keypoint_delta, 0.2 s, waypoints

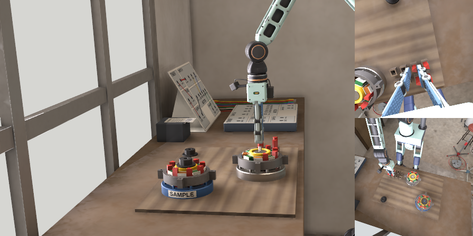R 247 420 1663, 0 100 0, 25 0 97, 23. Base. Camera 495, -1 20 98, 100 6 0

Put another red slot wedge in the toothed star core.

R500500500505500522494500478 B500500500
